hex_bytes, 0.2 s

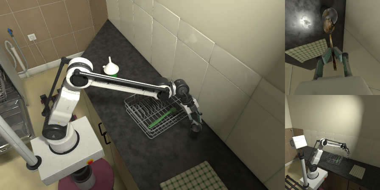R 311 1016 693, 47 84 -28, 82 -29 49, 9. Camera 1255, 0 75 66, 100 1 0

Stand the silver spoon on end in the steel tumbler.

7F39418278817CE661FFF
